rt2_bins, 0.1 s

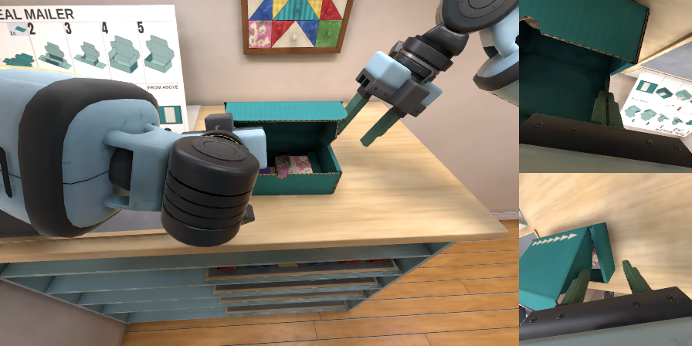R 543 -197 958, 1 41 -91, -1 -91 -41, 60. L 537 35 969, 92 1 -38, -3 100 -3, 2. Base. Head -3 46. Camera 233 -4 1179, 70 -4 -72, -5 -100 0

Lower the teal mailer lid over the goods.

0 127 129 127 128 128 128 115 127 128 127 126 124 127 254 128 128 128 128 128
